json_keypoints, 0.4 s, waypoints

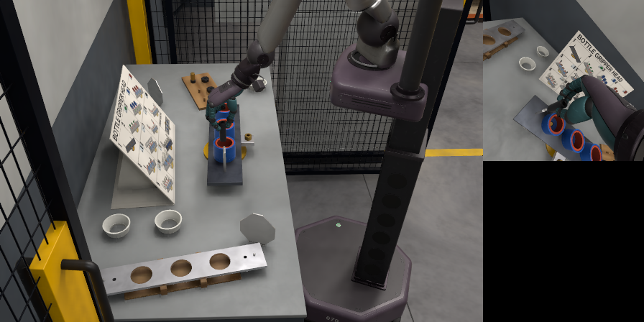R 421 294 230, 0 0 -100, 85 53 0, 11, tips 15 33 125, 24 60 125, 7 58 126, -10 43 56, -22 42 51. Base. Camera -37 1345 1033, 27 -72 -63, -93 -36 0
{"arm": {"points": [421.9, 293.8, 350.4, 408.3, 285.8, 230.4, 434.6, 302.3, 230.4], "thumb": [14.9, 32.9, 124.7], "index": [23.9, 60.2, 125.2], "middle": [6.7, 57.8, 125.8], "ring": [-9.8, 42.7, 55.8], "little": [-22.1, 42.1, 50.5]}, "base": [0.0, 0.0, 0.000]}

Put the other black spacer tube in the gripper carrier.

{"arm": {"points": [417.7, 299.1, 336.9, 408.6, 294.6, 216.9, 425.5, 305.2, 216.9], "thumb": [15.9, 45.7, 120.8], "index": [22.8, 54.3, 123.2], "middle": [5.5, 51.0, 122.5], "ring": [-9.8, 42.0, 56.2], "little": [-21.9, 42.1, 50.4]}, "base": [-0.1, 0.1, 0.000]}
